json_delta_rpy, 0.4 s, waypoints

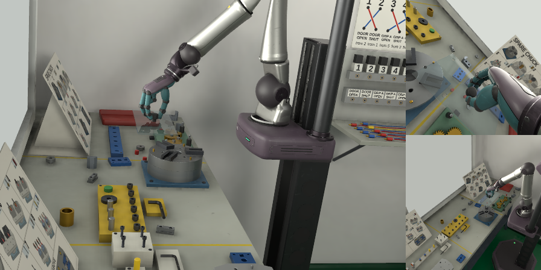R 446 -45 153, 1 1 -100, 97 22 1, 20, tips 16 27 124, 24 61 125, 7 62 125, -10 43 56, -22 42 51. Base. Camera 741 1627 631, -26 -92 -30, -97 23 11

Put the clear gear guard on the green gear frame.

{"arm": {"position": {"x": -99.5, "y": -120.2, "z": -29.1}, "rotation": {"roll": 0.0, "pitch": 0.2, "yaw": -0.4}, "grip": 0.05, "thumb": {"thumb_x": 2.4, "thumb_y": 21.8, "thumb_z": -7.0}, "index": {"index_x": -2.7, "index_y": -12.4, "index_z": -4.5}, "middle": {"middle_x": -0.6, "middle_y": -10.4, "middle_z": -4.6}, "ring": {"ring_x": 0.0, "ring_y": 0.0, "ring_z": -0.1}, "little": {"little_x": 0.5, "little_y": -0.4, "little_z": 0.3}}, "base": {"forward": -0.2, "left": 0.0, "turn_left": 0.0}}
